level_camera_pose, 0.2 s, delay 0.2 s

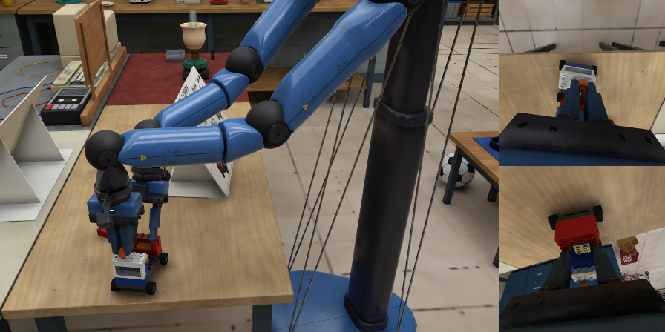R -236 645 831, -6 87 -49, 99 0 -12, 38. L -257 610 744, 0 100 1, -99 0 12, 14. Base. Camera 737, 0 49 87, 100 -1 0
R441661458494587451599500488038 L436652436500600501401500512014 B500500500

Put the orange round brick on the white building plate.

R441662458495587451599499488038 L436653436500600501401500512000
